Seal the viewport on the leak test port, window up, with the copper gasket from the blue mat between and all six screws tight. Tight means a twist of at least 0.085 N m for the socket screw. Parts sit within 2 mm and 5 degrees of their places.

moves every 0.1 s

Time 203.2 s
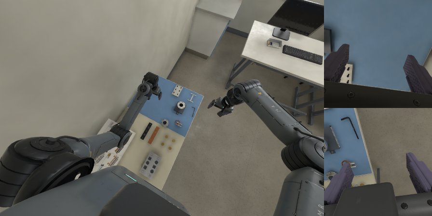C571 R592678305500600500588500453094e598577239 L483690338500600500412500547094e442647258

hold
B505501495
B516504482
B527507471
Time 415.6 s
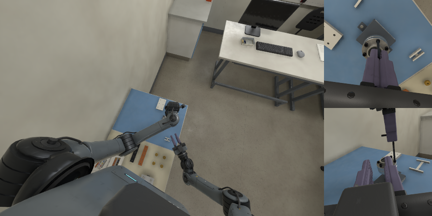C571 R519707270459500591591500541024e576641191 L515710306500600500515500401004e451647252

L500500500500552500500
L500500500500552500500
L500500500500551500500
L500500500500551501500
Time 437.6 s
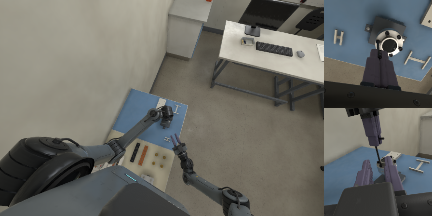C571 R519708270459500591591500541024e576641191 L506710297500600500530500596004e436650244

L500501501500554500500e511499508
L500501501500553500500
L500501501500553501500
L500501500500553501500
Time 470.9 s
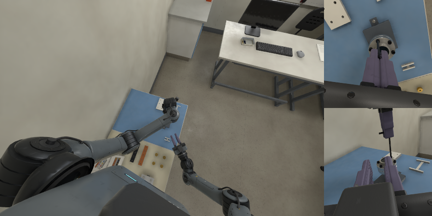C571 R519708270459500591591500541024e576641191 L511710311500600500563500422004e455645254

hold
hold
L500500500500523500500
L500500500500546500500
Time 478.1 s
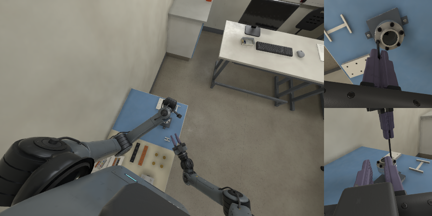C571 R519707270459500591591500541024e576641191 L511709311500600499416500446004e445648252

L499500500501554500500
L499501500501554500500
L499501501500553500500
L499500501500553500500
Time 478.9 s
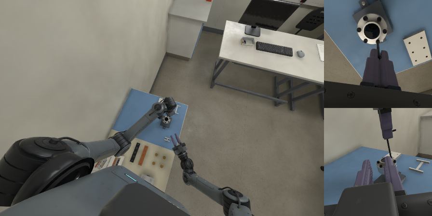C571 R519707270459500591591500541024e576641191 L510709311500600500453500588004e443649252

L500501501500553500500
L500501501500553500500e504496512
L500500501500553500500
L500501501500554500500
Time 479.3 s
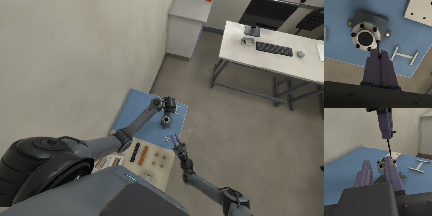C571 R519708270459500591591500541024e576641191 L510710311500600500532500595004e445648256

L500501501500553500500
L500501501500553500500
L501500501501553500500
L500500500501553501500e501496515
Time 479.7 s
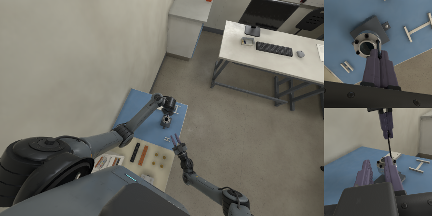C571 R519708270459500591591500541024e576641191 L510710312501600500587500550004e446646263

L500500500500549501500e501499506
L500497501500525500500e503501494
L500493500500497500500
L500494500500472500500
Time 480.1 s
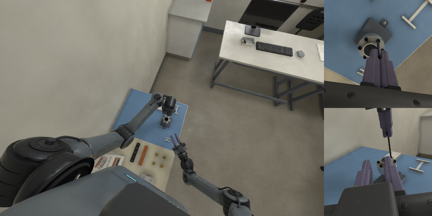C571 R519708270459500591591500541024e576641191 L510708312500600500598500520004e448646262

L500498500501455500500
L499500499500448500500
L499500499500447500500
L500500500500448500500
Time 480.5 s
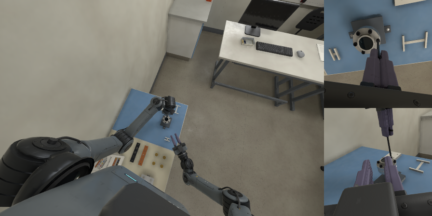C571 R519708270459500591591500541024e576641191 L510708311500600500555500584004e446647256

L500500500501448500500
L500500499501448500500
L500500499500448500500
L500500499500448500500
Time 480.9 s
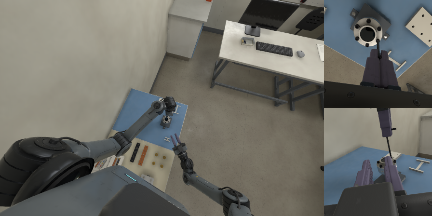C571 R519708270459500591591500541024e576641191 L510708311500600500488500599004e444648252

L500500500500448500500
L500500500500448500500
L500500499500448500500
L501500499500447500500
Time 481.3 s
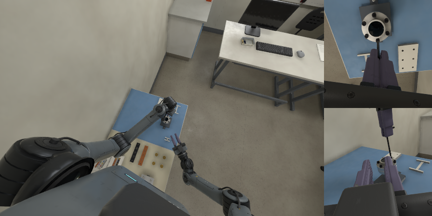C571 R519708270459500591591500541024e576641191 L510708311500600500414500552004e443649251

L501500499500447500500
L501500500500448501500
L500500501500448501500
L501500501501448500500
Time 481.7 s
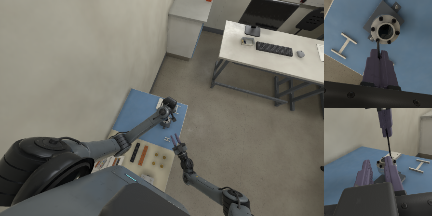C571 R519708270459500591591500541024e576641191 L510708311500600500404500474004e443649252

L501500500501448500500
L501500500500448500500
L501500501500448500500
L501500500500448500500
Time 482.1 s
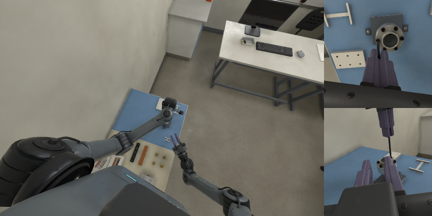C571 R519708270459500591591500541024e576641191 L511708311500600500452500412004e446648253

L500499501500448500500
L500500501500448500500
L500500501500448501500
L500500500500448501500e511496505
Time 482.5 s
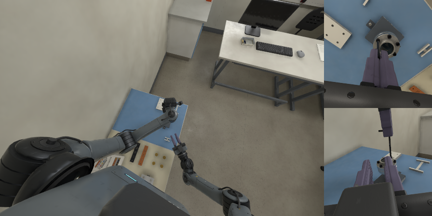C571 R519708270459500591591500541024e576641191 L511708312500600500530500405004e451646255

L500500501500452500500
L500502500500470500500e506498500
L501503500500490500500
L499504500
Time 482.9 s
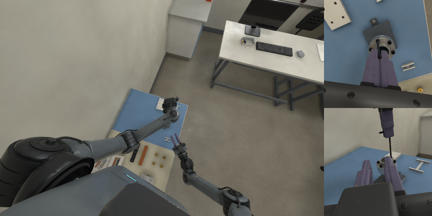C571 R519708270459500591591500541024e576641191 L511709312500600500562500422004e454646255

L500504500500500500500
L500503500
hold
hold
L500501500500523500500
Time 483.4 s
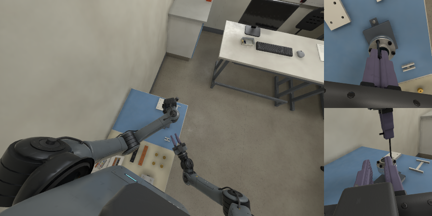C571 R519708270459500591591500541024e576641191 L511710312500600500562500422004e455645254

L500501499500547500500
L499501499500555500500
L499501499500555500500
L499501500500555500500
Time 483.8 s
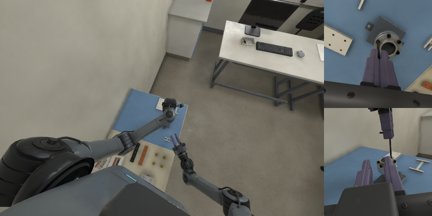C571 R519708270459500591591500541024e576641191 L511710311500600500491500400004e449647253

L498501500500555500500
L498501500500555501500
L498501500501555501500
L498501501501555500500
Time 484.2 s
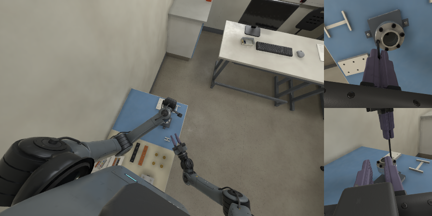C571 R519708270459500591591500541024e576641191 L511710311500600500421500439004e445648252

L499500501500555500500
L499500502500555501500
L499500501501555500500
L500500501501555500500
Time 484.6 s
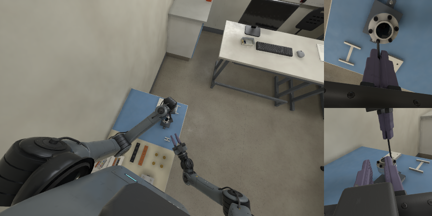C571 R519708270459500591591500541024e576641191 L510710311500600500402500518004e443649251

L500500501500555500500
L501500502500554500500
L501500501500554500500
L501500501501554500500
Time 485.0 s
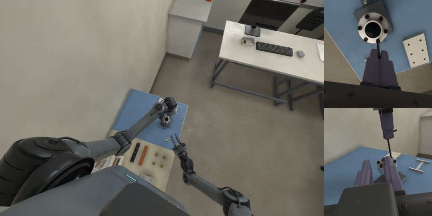C571 R519708270459500591591500541024e576641191 L511710311499600500447500585004e444648253

L501500500500554499500
L500500500500554499500
L500500500500554500500e504497513
L500500500500554500500
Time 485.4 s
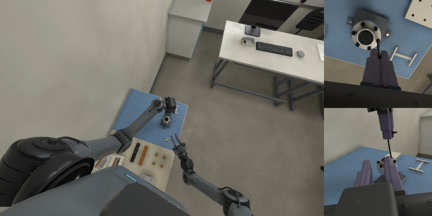C571 R519708270459500591591500541024e576641191 L511710311500600500528500596004e445648256

L500500500500554500500
L500500500500554500500
L500501500500554500500
L499500501500554500500e501497512
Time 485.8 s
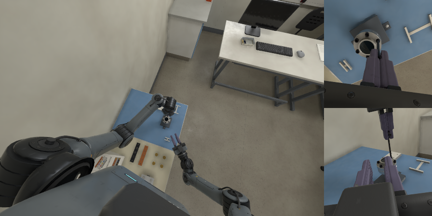C571 R519708270459500591591500541024e576641191 L511710311500600500590500544004e446645263

L499500500500554500500e499499503
L499500500501554500500e498500500
L499500501500554501500e500501500
L500500501500554501500e501500501
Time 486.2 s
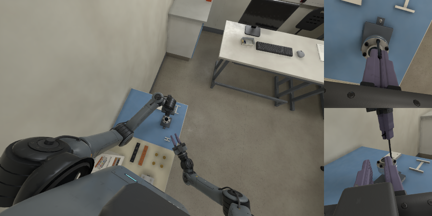C571 R519708270459500591591500541024e576641191 L510710311500600500593500464004e447645264

L500500501500549500500e499499502
L500497501e501501494
L500493501500497500500e504503487
L500494500501473500500e501504486
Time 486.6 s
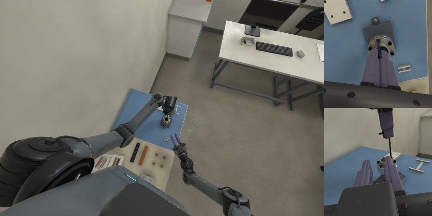C571 R519708270459500591591500541024e576641191 L510709311500600499573500432004e448646262

L500498500501456500500e496505487
L500500499500450500500
L501500500500449500500
L500500500500449500500
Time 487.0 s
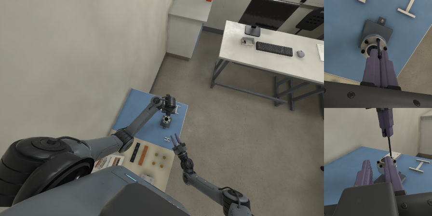C571 R519707270459500591591500541024e576641191 L511708311500600500600500497004e446647256

L499500500501449500500
L500500499501449500500
L500500500500449500500
L500500500500449500500
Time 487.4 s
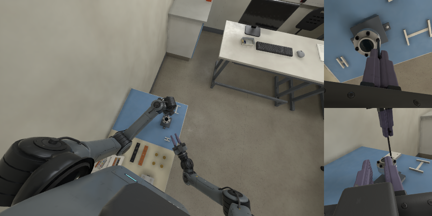C571 R519707270459500591591500541024e576641191 L510708311500600500573500569004e444648253

L500500500500449500500
L500500500500449500500
L500500500500449500500
L500500499500450501500
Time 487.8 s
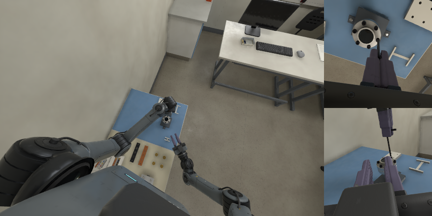C571 R519707270459500591591500541024e576641191 L510708311500600500503500600004e443649251

L500500499500450501500
L500500500500449500500
L500500500500449500500
L500500500500449500500
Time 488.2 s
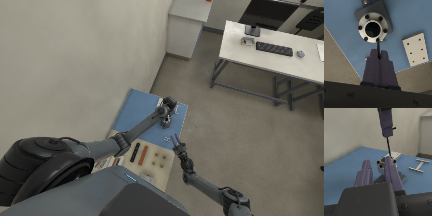C571 R519707270459500591591500541024e576641191 L510708311500600500432500573004e443649251

L500500500501449500500
L501500500500449500500
L501500500500449500500
L501499500500449501500
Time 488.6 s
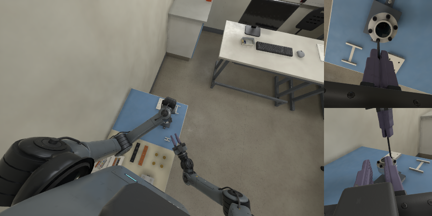C571 R519707270459500591591500541024e576641191 L511708311501600500400501503004e445648252

L500500500500449501500
L500500500500449500500
L500500500500450500500
L501500500500450500500
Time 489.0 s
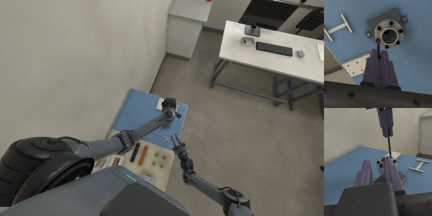C571 R519707270459500591591500541024e576641191 L510708311500600500421500439004e449647254

L500500501500449500500
L500499501500449500500
L500500500500449501500e505498503
L500500500500449501500e499500502
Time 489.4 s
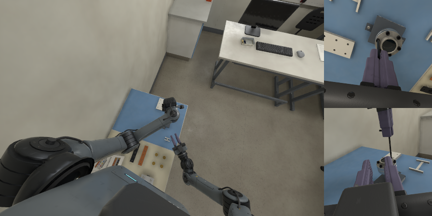C571 R519707270459500591591500541024e576641191 L511708311500600500497500400004e454646255

L499500500500449500500e500500500
L501500500500449500500e500500499
L501500500500453500500e498500500
L499501501500471500500
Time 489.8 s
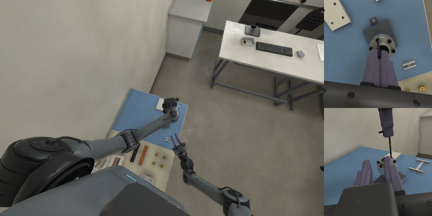C571 R519708270459500591591500541024e576641191 L511708311500600500566500425004e453646255

L499503500500490500500
L500504500500498500500
L501505500
hold
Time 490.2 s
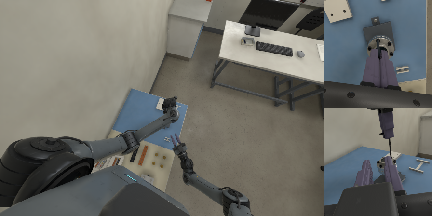C571 R519708270459500591591500541024e576641191 L510710311500600500573500432004e455645254

L500501500
hold
hold
L500500500500523500500
